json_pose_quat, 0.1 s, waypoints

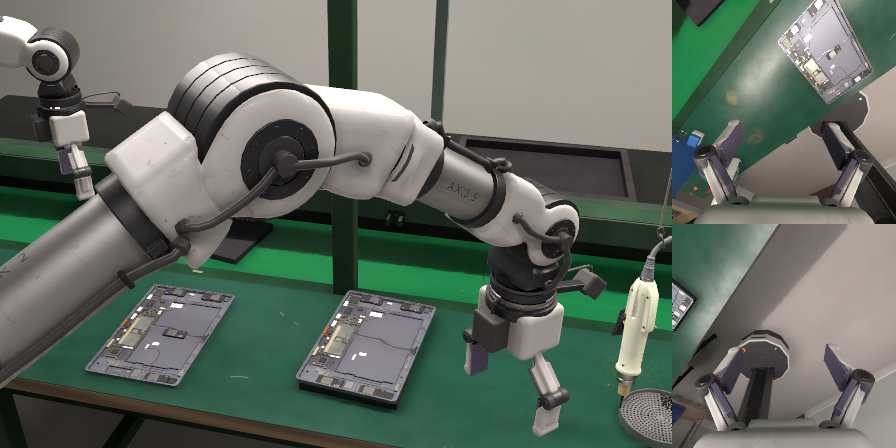R 679 -247 999, 0 0 -100, 0 -100 0, 96. L 408 490 1011, 0 0 -100, 0 -100 0, 96. Camera 213 -701 1574, 43 76 -49, 86 -50 -2
{"right": {"position": [0.679, -0.247, 0.999], "rotation": [0.001, 1.000, 0.000, -0.001], "gripper": 0.096}, "left": {"position": [0.408, 0.490, 1.011], "rotation": [0.000, 1.000, 0.000, -0.001], "gripper": 0.096}}

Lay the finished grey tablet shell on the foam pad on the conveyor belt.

{"left": {"position": [0.417, 0.483, 1.006], "gripper": 0.093}}
